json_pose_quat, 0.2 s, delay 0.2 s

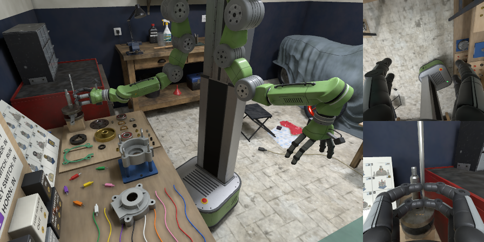R 591 -430 189, 80 -60 0, -60 -80 0, 0, tips 19 -8 130, 18 8 130, -18 7 130, -18 -7 130. L 114 573 127, 0 0 -100, 85 -53 0, 126, tips 18 74 147, 18 -74 147, -18 -74 147, -18 74 147. Base. Camera 864 680 645, -58 -62 -52, -73 69 -1
{"right": {"position": [0.591, -0.430, 0.189], "rotation": [0.224, 0.670, -0.224, 0.672], "gripper": 0.000, "thumb": [0.019, -0.008, 0.130], "index": [0.018, 0.008, 0.130], "middle": [-0.018, 0.007, 0.130], "ring": [-0.018, -0.007, 0.130]}, "left": {"position": [0.114, 0.573, 0.127], "rotation": [0.001, -0.873, -0.487, -0.002], "gripper": 0.126, "thumb": [0.018, 0.074, 0.147], "index": [0.018, -0.074, 0.147], "middle": [-0.018, -0.074, 0.147], "ring": [-0.018, 0.074, 0.147]}, "base": [0.000, 0.000, 0.000]}

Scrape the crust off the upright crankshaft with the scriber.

{"right": {"position": [0.601, -0.416, 0.187], "rotation": [0.224, 0.670, -0.224, 0.671], "thumb": [0.018, 0.005, 0.121], "index": [0.017, -0.015, 0.112], "middle": [-0.019, -0.016, 0.111], "ring": [-0.019, 0.016, 0.111]}}
